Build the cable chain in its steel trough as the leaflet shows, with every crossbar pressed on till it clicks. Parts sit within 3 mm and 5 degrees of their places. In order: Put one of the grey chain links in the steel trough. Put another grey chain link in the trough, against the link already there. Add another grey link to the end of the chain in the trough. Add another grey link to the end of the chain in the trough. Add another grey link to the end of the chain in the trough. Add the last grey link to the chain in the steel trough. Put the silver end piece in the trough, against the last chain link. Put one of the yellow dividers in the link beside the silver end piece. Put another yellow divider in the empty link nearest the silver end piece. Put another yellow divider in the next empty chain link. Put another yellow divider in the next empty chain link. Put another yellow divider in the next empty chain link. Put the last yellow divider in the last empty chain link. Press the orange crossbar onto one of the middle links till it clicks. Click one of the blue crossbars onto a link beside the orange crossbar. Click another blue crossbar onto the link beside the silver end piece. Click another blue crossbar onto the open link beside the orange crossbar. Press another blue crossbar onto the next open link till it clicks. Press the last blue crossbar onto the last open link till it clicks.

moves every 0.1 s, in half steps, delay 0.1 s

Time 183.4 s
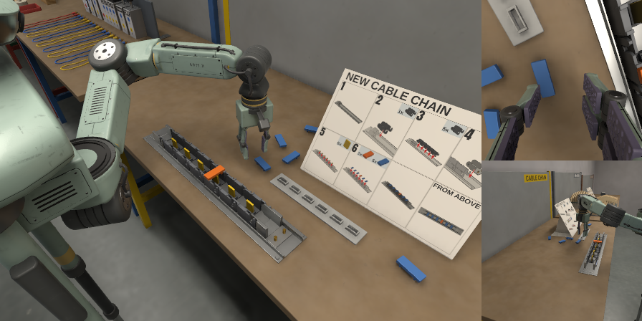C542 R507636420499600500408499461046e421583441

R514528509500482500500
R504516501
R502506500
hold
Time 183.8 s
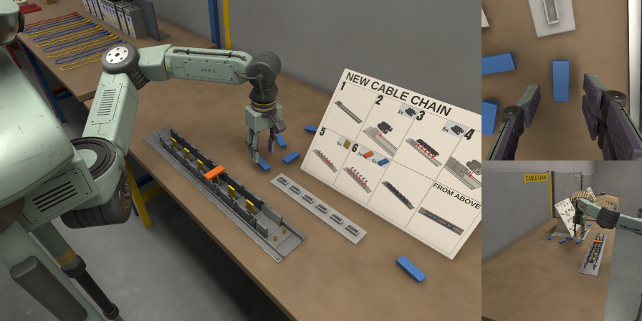C542 R510641422499600499414499449046e422584441

hold
R500518502502498500489
R499536502
R498540500
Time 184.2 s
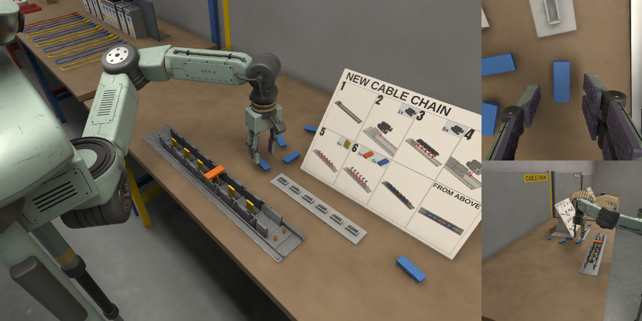C542 R510644422499600500414500448043e422586442

R500532500500500498460
R500516500
hold
R500500500
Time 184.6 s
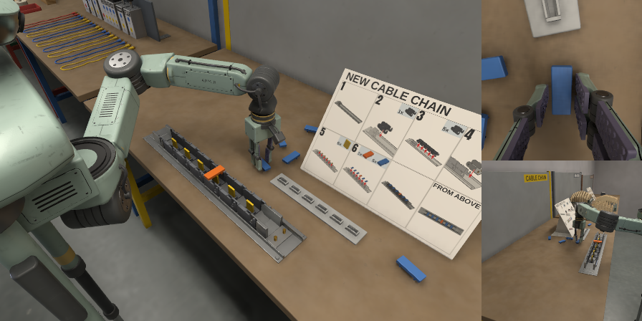C542 R510649422500600500414500448022e422589443

hold
hold
R500498500
R500484500
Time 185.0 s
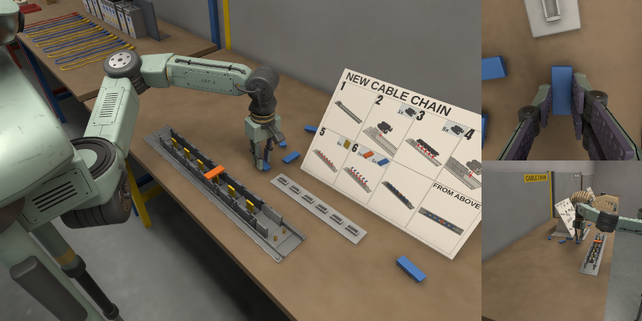C542 R510649422500600500414500448021e422589443

R500466500
R500446500e504472491
R500434498e501462487
R494442493500510500500
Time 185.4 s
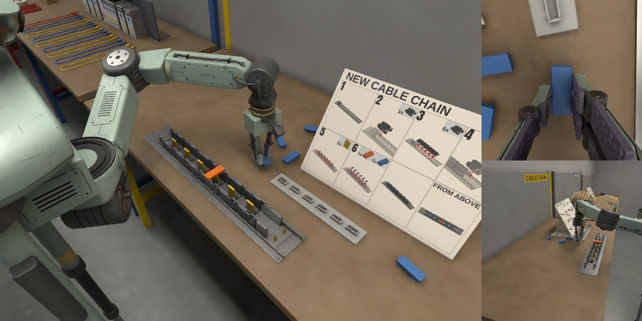C542 R510640422500600500414501448021e422583441

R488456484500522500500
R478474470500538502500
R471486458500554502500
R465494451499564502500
